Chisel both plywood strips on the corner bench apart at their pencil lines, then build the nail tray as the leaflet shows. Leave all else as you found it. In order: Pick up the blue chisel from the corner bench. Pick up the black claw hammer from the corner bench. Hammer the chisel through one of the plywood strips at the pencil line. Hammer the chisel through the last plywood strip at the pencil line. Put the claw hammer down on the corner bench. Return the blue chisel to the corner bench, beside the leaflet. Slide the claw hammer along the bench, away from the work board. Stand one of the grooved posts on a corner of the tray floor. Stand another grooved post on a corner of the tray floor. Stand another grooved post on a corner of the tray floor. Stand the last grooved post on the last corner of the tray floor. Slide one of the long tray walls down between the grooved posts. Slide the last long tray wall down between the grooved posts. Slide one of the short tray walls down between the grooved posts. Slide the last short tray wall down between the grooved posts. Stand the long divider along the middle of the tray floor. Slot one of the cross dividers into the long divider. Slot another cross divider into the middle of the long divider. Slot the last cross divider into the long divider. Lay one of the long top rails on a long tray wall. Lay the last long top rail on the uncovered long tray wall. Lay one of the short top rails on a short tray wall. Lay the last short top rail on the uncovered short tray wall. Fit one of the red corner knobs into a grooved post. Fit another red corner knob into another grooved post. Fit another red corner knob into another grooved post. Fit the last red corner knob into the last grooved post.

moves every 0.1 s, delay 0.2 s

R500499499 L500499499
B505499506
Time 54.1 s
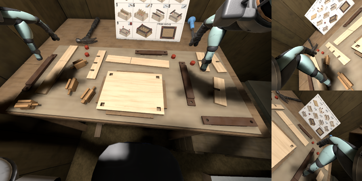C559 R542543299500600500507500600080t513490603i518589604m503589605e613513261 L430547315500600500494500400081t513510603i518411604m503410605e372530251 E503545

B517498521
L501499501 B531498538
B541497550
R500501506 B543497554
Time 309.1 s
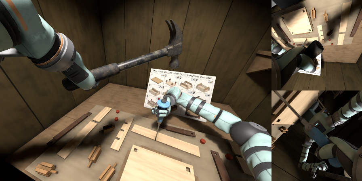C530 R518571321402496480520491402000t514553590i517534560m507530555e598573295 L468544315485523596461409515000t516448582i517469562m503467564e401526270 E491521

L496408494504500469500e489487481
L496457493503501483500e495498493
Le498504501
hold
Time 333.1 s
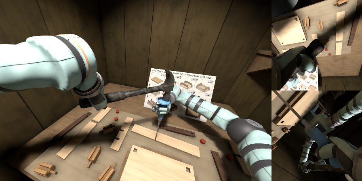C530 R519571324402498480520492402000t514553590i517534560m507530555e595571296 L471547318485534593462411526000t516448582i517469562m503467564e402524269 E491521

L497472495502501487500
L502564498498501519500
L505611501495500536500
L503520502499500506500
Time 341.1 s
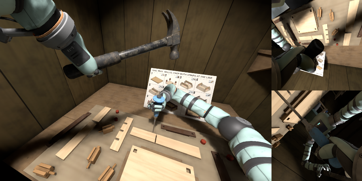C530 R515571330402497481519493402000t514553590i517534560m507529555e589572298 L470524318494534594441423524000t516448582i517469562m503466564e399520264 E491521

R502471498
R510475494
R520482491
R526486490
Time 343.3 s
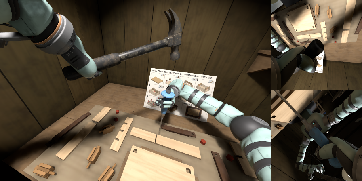C530 R519565323403496476524494403000t514553590i517534560m507529555e595570296 L470524317492525596442420516000t516448582i517469562m503466564e398520263 E491521

R501505498e497502501
R500503498
R499503498
R499503498
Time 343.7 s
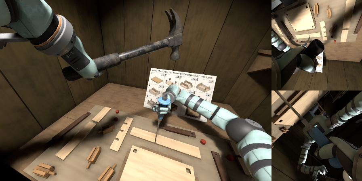C530 R519571323403496476524494403000t514553590i517534560m507529555e595572296 L470524317491525597442420515000t516448582i517469562m503466564e398520263 E491521

R499505498
hold
hold
hold
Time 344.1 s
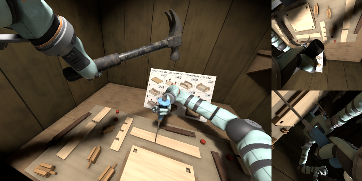C530 R519572323403498476524495403000t514553590i517534560m507529555e595572297 L470524317491524597442420515000t516448582i517469562m503466564e398520264 E491521

L500498502
L499509503499500500500
L502569501496500520500
L504611498495500534500
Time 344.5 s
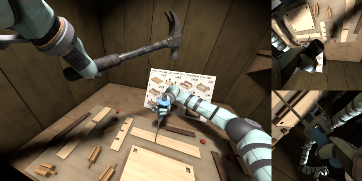C530 R519572323403499476524495403000t514553590i517534560m507529555e595572297 L470525318491525597443419515000t516448582i517469562m503466564e398521265 E491521

L502520499499500505500e503507506
L499407501503500468500e487487481
L496408498503500468500e489487482
L497471495502501487500e495499494
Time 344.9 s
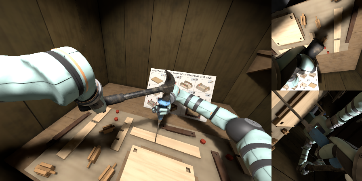C530 R519572323403499476524494403000t514553590i517534560m507529555e594571296 L470541318487526596458411518000t515448582i517469562m503465565e399522266 E491521

L501565498498501519500e507515514
L504612501496500536500e520522528
L503520502499500505500e504506506
L500406500503500468500e487485480
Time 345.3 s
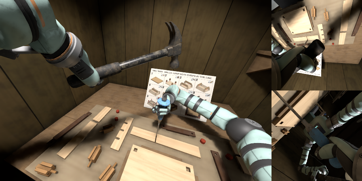C530 R519572324403498476524495403000t514553590i517534560m507529555e595572297 L470551318484524596468407518000t516448582i517469562m503467564e402526271 E491521

L496408496503500469500
L496471495502500487500
L501564499498501518500
L505612501496501536500
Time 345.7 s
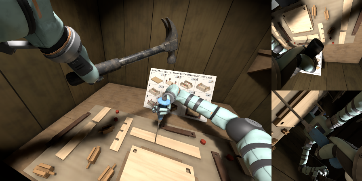C530 R519572323403499476524495403000t514553590i517534560m507529555e595572297 L470525318491526596442420516000t516448582i517469562m503468564e398521265 E491521

L503520502499500506500
L500406501503499468500
L496407496503500469500
L497471494502501487500
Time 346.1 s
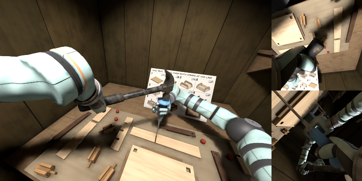C531 R519572323403498476524494403000t514553590i517534560m507529555e594571296 L470541318487526596458411518000t515448582i517469562m503465565e399522265 E491521

L502565498498500519500
L505612501496500537500
L503518502499500505500e506505506
L500406501503500467500e487486480
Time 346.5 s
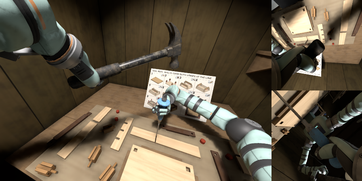C530 R519572324403498476524495403000t514553590i517534560m507529555e595572298 L470545318486525596461410518000t516448582i517469562m503467564e402526271 E491521

L496407496503500468500e488486481
L496470494502500487500e496500496
L501565499498501519500
L505612502496501537500
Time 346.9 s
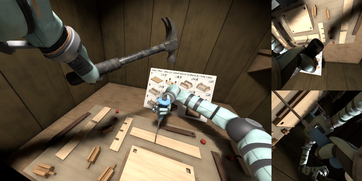C530 R519572323403499476524495403000t514553590i517534560m507529555e595572297 L470526318491526596442420516000t516448582i517469562m503467563e398521265 E491521

L503519502499500506500
L500407500503499468500
L496407496503500468500
L497470495502500487500
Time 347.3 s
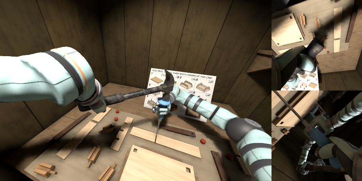C531 R519572323403498476524494403000t514553590i517534560m507529555e594571296 L470541318487526596458411518000t515448582i517469562m503465565e398522265 E491521

L501564499498500519500
L505612501496500537500
L503519502499500506500e505505506
L500406501503500468500e487487481
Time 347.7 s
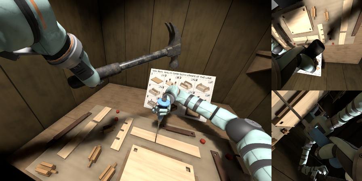C530 R519572324403498476524495403000t514553590i517534560m507529555e595572298 L470545318486525596461410518000t516448582i517469562m503467564e402526271 E491521

L496407496503500468500
L497470494502500487500
L501564499498501519500
L505612502496501536500
